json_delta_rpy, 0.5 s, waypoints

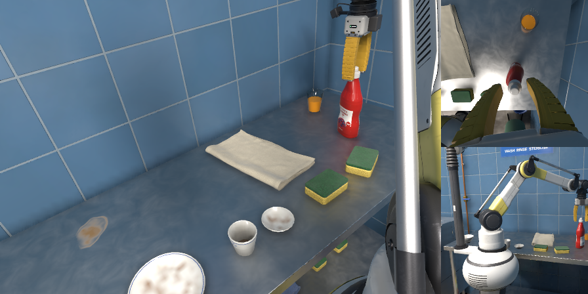R 482 -498 202, 0 0 -100, 18 -98 0, 56. Camera 13 246 532, 73 -41 -55, -56 -82 -14

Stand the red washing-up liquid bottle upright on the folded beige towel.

{"arm": {"position": {"x": 0.0, "y": 0.1, "z": -10.6}, "rotation": {"roll": -0.3, "pitch": -0.1, "yaw": 0.0}, "grip": 0.33}}
